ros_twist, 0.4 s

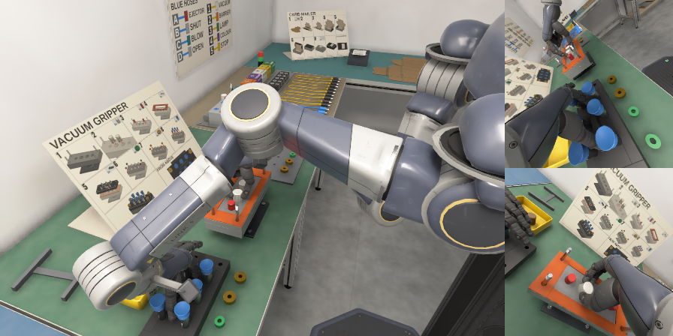R 488 16 900, 0 0 -100, 100 6 0, 18, tips 16 30 125, 24 61 125, 7 64 125, -10 43 56, -22 41 51. L 483 282 847, -3 -4 -100, -11 99 -3, 96, tips 17 0 125, 20 -91 126, 5 -153 102, -18 -145 97, -38 -123 85. Base. Camera 210 572 1411, 32 -75 -57, -92 -40 0

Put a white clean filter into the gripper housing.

right_twist: {linear: {x: 0.000, y: 0.000, z: 0.001}, angular: {x: 0.00, y: 0.00, z: 0.00}}
right_gripper: {position: 0.026}
right_thumb: {thumb_x: -0.002, thumb_y: -0.038, thumb_z: 0.007}
right_index: {index_x: 0.003, index_y: 0.023, index_z: 0.004}
right_middle: {middle_x: 0.001, middle_y: 0.027, middle_z: 0.007}
right_ring: {ring_x: 0.000, ring_y: 0.000, ring_z: 0.000}
right_little: {little_x: 0.000, little_y: 0.000, little_z: 0.000}
left_twist: {linear: {x: 0.000, y: 0.000, z: 0.000}, angular: {x: 0.00, y: 0.00, z: 0.00}}
left_gripper: {position: 0.093}
left_thumb: {thumb_x: 0.000, thumb_y: 0.000, thumb_z: 0.000}
left_index: {index_x: 0.000, index_y: 0.000, index_z: 0.000}
left_middle: {middle_x: 0.000, middle_y: 0.000, middle_z: 0.000}
left_ring: {ring_x: 0.000, ring_y: 0.000, ring_z: 0.000}
left_little: {little_x: 0.000, little_y: 0.000, little_z: 0.000}
cmd_vel: {linear: {x: 0.000, y: 0.000}, angular: {z: 0.000}}
